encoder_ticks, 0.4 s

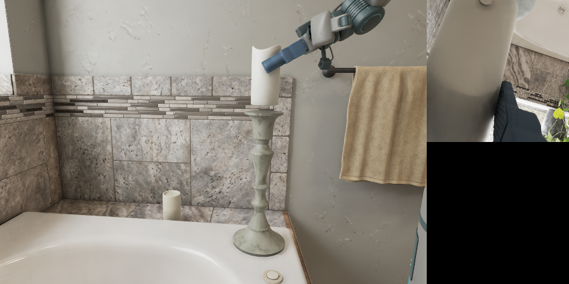R joints 12 0 132 -95 -48 58, 516 82 516, 60 63 -50, -73 69 -1, 76. Torso joints 80. Camera 29 647 461, 77 -61 -19, -62 -78 1
2190,2047,3551,964,1499,2707,76,80

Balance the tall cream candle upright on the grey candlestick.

2192,2066,3572,1010,1495,2647,59,80
